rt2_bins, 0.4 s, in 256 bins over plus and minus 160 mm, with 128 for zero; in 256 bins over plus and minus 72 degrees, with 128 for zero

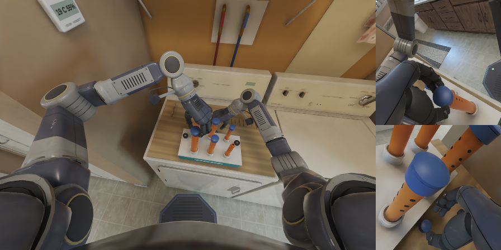R 495 -164 980, 0 0 -100, -9 100 0, 36, tips 15 21 124, 24 72 126, 7 72 125, -10 40 66, -21 39 60. L 363 -32 1169, 0 0 -100, 64 77 0, 30, tips 15 -23 124, 24 -70 125, 6 -67 124, -10 -43 56, -22 -42 51. Base. Head 0 55. Camera 106 -1 1569, 57 0 -82, 0 -100 0

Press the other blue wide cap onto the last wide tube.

0 128 128 128 128 128 128 160 128 128 128 128 128 128 128 128 128 128 128 128 128 128 128 128 128 121 128 128 128 217 128 127 128 128 130 128 128 129 128 128 128 128 128 128 128 128 128 128 128 128
